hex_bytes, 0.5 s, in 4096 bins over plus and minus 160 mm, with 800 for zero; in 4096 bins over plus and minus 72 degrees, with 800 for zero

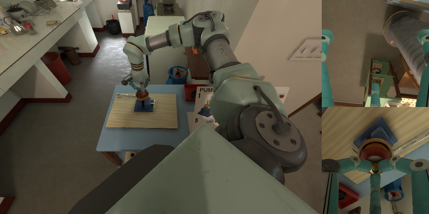R -105 504 500, 0 100 0, -34 0 94, 13, tips 0 -15 132, 13 7 133, -12 7 132. L -433 238 69, 0 100 0, 75 0 66, 142, tips 0 82 147, 71 -41 147, -71 -41 147. Base. Head -41 53. Camera 666, 0 80 60, 100 0 0

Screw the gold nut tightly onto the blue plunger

7FE7F57FE8037FCE5CFFF8008197E87E17E97E88157EF7EE800800800800800800000800800800800800800800800800800800800800800
